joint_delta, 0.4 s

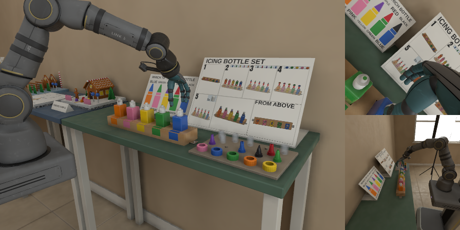R joints 12 21 -20 95 45 44 -67, 529 -160 134, 0 0 -100, 98 19 0, 57, tips 13 4 105, 17 74 105, 3 74 105. Torso joints 509. Base. Camera -35 -799 329, 62 74 -28, 76 -65 -4

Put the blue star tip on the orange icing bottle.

R499499500502499499500499t500500500i500500500m500500500 B543406500
